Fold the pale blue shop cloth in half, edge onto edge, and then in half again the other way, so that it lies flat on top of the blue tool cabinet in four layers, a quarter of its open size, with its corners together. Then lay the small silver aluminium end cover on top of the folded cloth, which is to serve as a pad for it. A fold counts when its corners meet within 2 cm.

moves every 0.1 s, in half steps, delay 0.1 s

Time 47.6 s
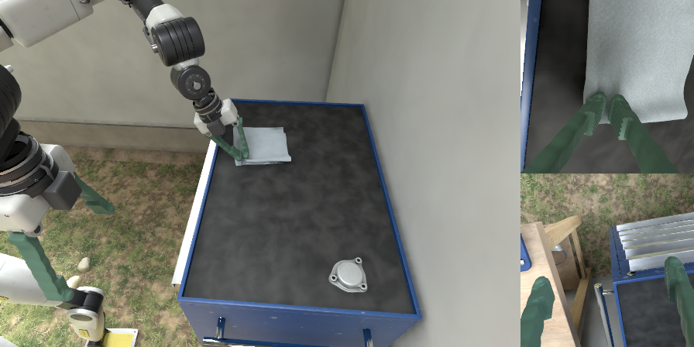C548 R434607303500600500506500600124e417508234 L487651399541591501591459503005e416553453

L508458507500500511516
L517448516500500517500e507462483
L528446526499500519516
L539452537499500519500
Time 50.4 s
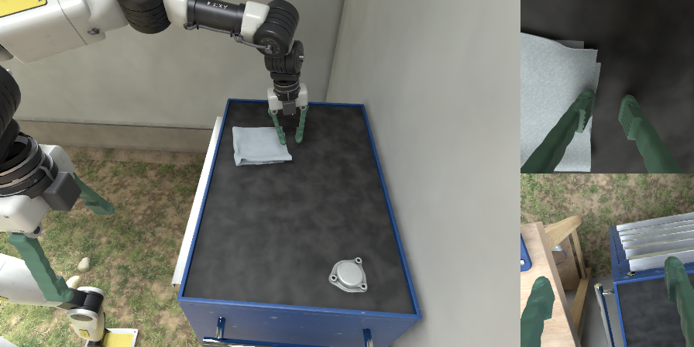C548 R434607303500600500507500600124e417508234 L521652418513599501599487508029e439557419

L496506509
hold
hold
L499478502e495476502
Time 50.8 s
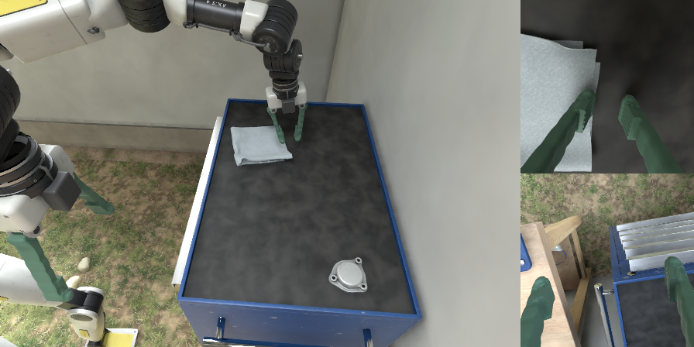C548 R434607303500600500507500600124e417508234 L520651418513599501599487510029e439557420

L501452498498498499500e494464504
L509440467493490497500
L513448434489482496512
L518460412485480494500
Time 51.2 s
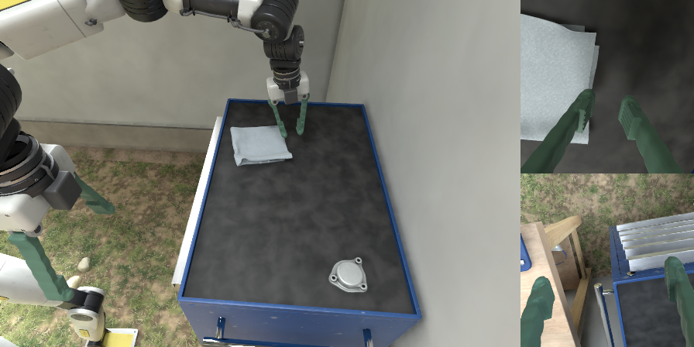C548 R434607303500600500507500600124e416508234 L522640411516599498597485518029e438551419

L520476407483478495522
L522484408484478496500
L523486406483480495517
L522488403483480495500
